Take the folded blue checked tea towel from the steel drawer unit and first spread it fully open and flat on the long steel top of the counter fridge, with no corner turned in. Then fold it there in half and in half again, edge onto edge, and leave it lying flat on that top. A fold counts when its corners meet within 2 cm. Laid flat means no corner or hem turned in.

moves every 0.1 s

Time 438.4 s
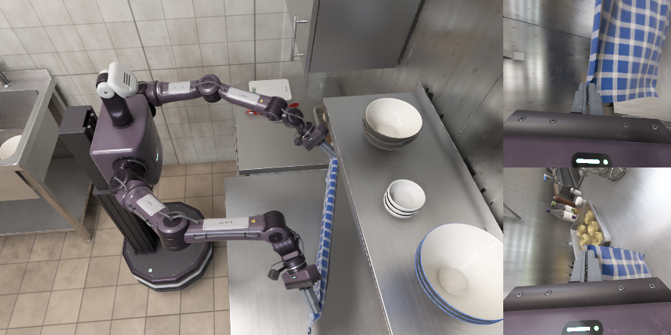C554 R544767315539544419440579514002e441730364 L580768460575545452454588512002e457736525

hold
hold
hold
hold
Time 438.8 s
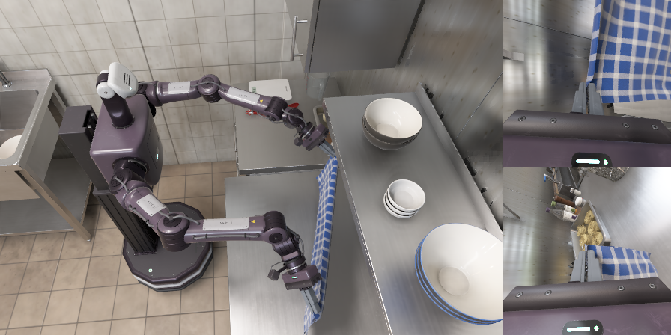C554 R544767315539544419440579514002e441730364 L580768459575545452454588512002e457736524

hold
hold
hold
hold
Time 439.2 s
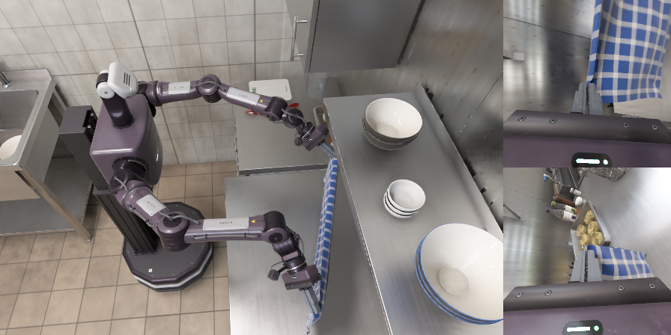C554 R544767315539544419440579514002e441730364 L580768460575545452454588512002e457736524

hold
hold
hold
hold
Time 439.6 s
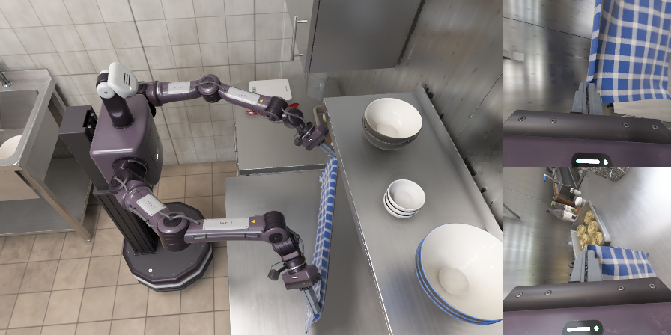C554 R544767315539544419440579514002e441730364 L580768460575545452454588512002e457736524

hold
hold
hold
hold
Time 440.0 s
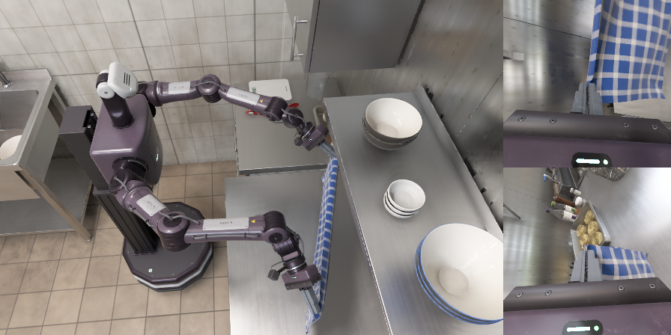C554 R544767315539544419440579514002e441730364 L580768460575545452454588512002e457736524

hold
hold
hold
hold
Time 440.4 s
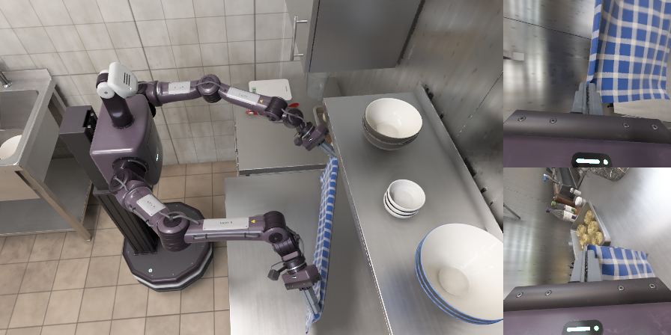C554 R544767315539544419440579514002e441730364 L580768460575545452454588512002e457736524

hold
hold
hold
hold
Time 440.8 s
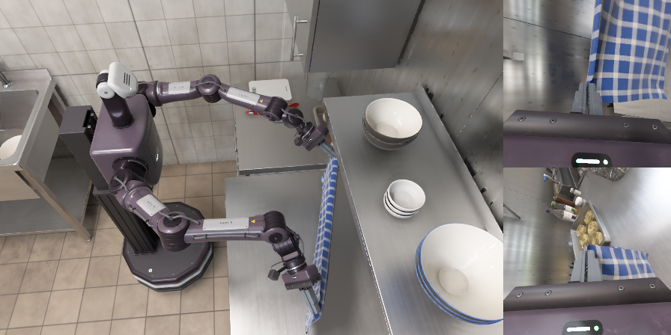C554 R544767315539544419440579514002e441730364 L580768460575545452454588512002e457736524

hold
hold
hold
hold
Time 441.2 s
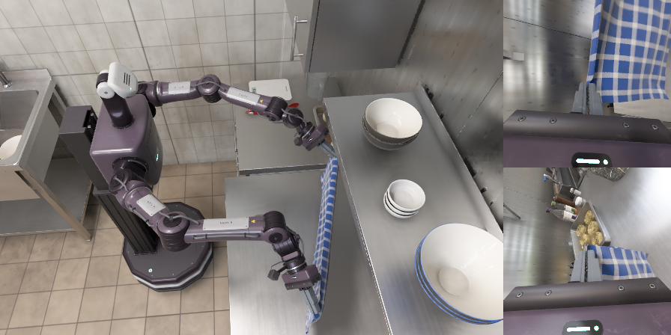C554 R544767315539544419440579514002e441730364 L580768460575545452454588512002e457736524

hold
hold
R498498499 L497498502
R498498497 L498498502
L498498502
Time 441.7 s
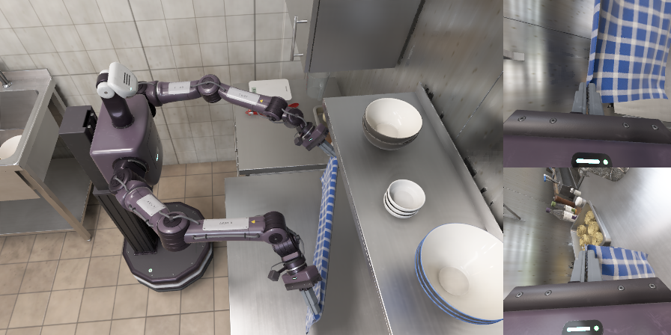C554 R544767314539544419440579514002e441730364 L580767459575545452454588512002e457736524

hold
hold
hold
hold
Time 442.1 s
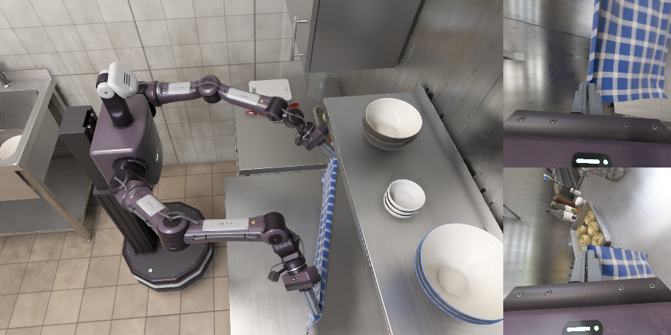C554 R544767314539544419440579514002e441730364 L580767459575545452454588512002e457736524

hold
hold
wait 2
R497498499 L497499503
R497498497 L498498504
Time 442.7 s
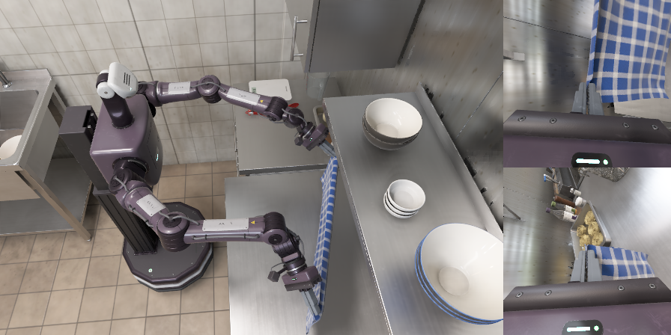C554 R544767314539544419440579514002e441730364 L581767459575545452454588512002e457736524

hold
R497498499
hold
hold
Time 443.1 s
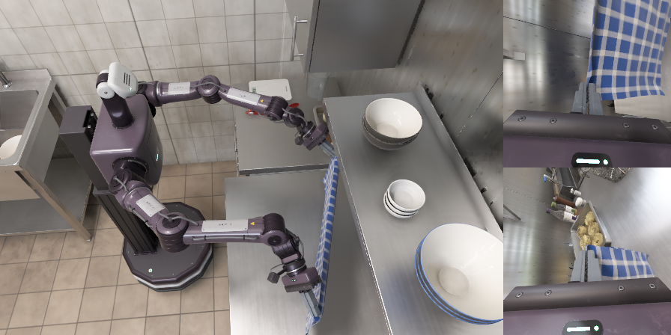C554 R544767313539544419440579515002e440730364 L581767460575545452454588512002e457736523

hold
hold
hold
hold
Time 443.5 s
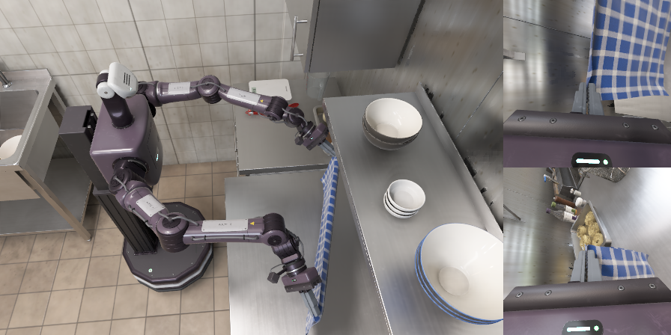C554 R544767313539544419440579514002e440730364 L581767460575545452454588512002e457736523

hold
hold
hold
hold
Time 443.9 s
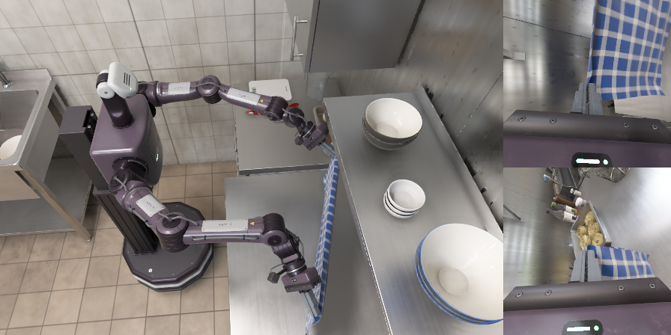C554 R544767313539544419440579514002e440730364 L581767460575545452454588512002e457736523

hold
hold
hold
hold
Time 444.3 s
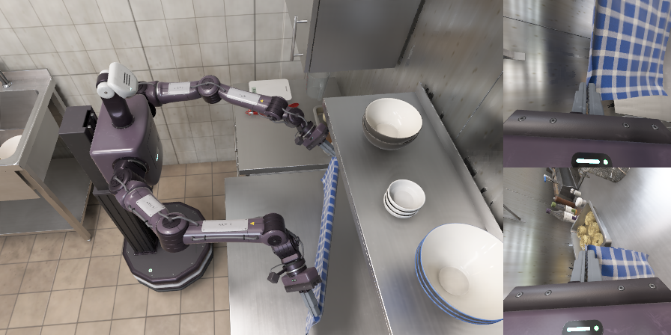C554 R544767313539544419440579514002e440730364 L581767460575545452454588512002e457736523

R486510504501500504500 L485510505501499506500
R475521507502500508500 L473521508502499511500
R469522507502501508500 L468522510503500512500
R468520508502502508500 L467520510503500511500
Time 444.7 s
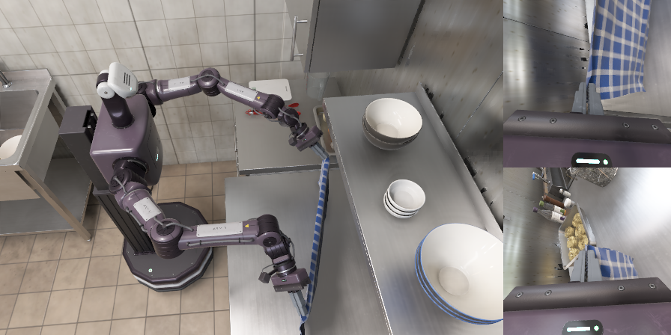C554 R536774315535549420434573516002e436732360 L572775462569556454443581514002e457734531

R467518508501502507500 L467519509503500508500
R466518508501501506500 L467518509502500506500
R467518508501501505500e488504491 L467517510501500506500e496496521
R467519508501501504500 L467519510502500506500
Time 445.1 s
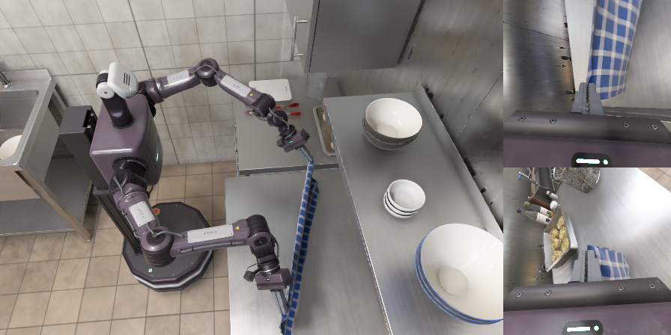C554 R522782319530553421428567518002e430734354 L558783465562564455435574516002e455731543

R469521508501501505500e490503494 L469522509502500506500
R471524508501500506500e494495498 L471523508502500506500
R472525507501500505500e495492499 L472525508502500507500
R472525507502501505500e496495499 L473527508502500507500
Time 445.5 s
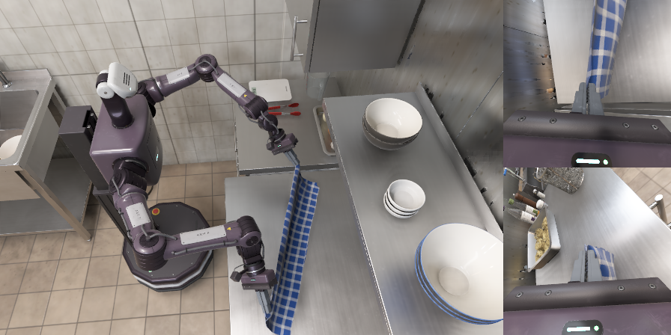C554 R508794322525557422423561519002e425733352 L545795469555572457428566518002e453732551

R473527507502501506500e499498500 L474528507502500507500
R474529506501500506500e500501500 L475529507502500508500
R476529506501500505500e500504499 L476529506502500508500
R476528506502501505500e501506499 L476529506502500508500
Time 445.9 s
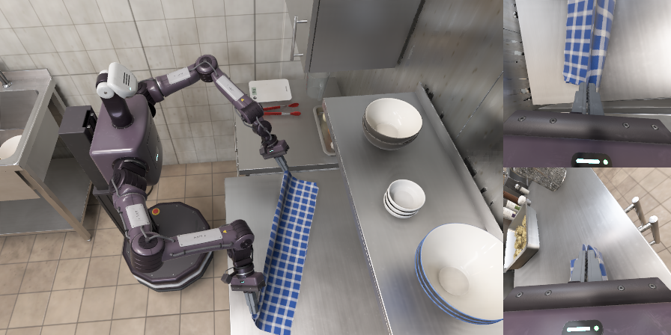C554 R498807325521561423418554521002e423734350 L534808472546579460420557520002e452735554

R475529506502501506500e503506500 L476529507502500508500
R476528506501500506500 L476528507502500508500
R476528507501500506500 L476528507502500508500
R478526506502500506500 L478527507502500507500
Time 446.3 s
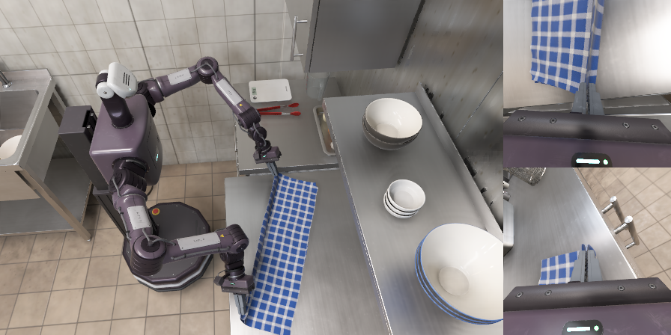C554 R489819327515563424414547522002e422737350 L525820474537584462415547521002e452739556

R486516503 L486516504501500504500
hold
hold
R499498501
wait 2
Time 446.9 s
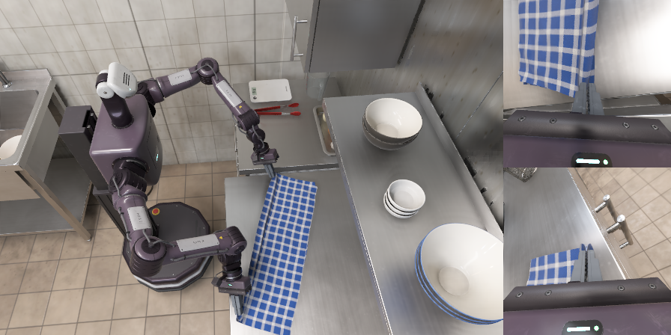C554 R485823328514565425413544522002e422739349 L522824475534586462413544522002e452740557

L500498501
R499497501 L501497501
hold
hold
hold
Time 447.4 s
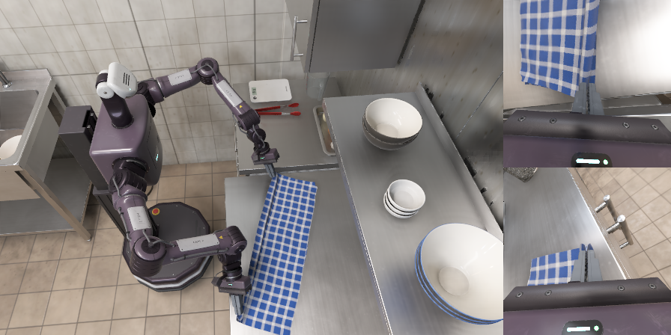C554 R485823328514565425413544522002e422739349 L522823474534586462413544522002e452740556

R509485497499500496500 L509486499500500499500
R520472494497500491500 L520472496500500497500
R522468494497500490500 L522467495500500496500
R521467494497500490500 L521468495500500497500
